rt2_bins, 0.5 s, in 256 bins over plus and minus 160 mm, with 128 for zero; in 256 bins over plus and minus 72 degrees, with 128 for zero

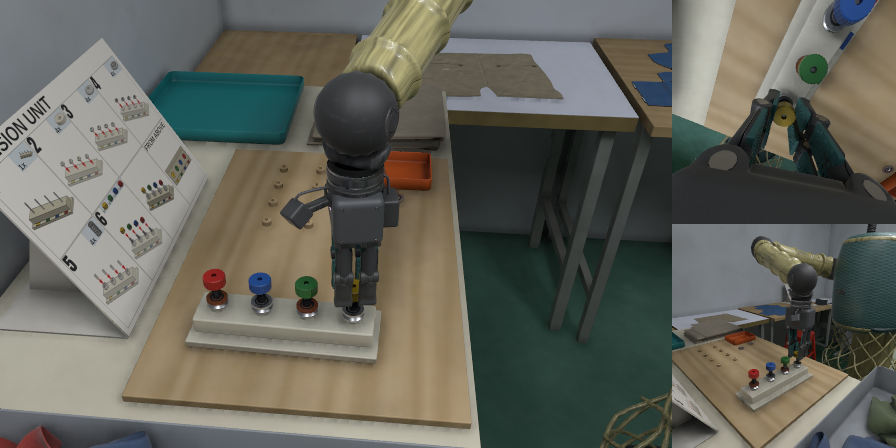R 621 295 907, 0 0 -100, 53 -85 0, 23. Base. Camera 374 843 1426, 36 -73 -58, -90 -44 0

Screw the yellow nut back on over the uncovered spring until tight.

0 128 128 128 128 128 32 215 128 128 128
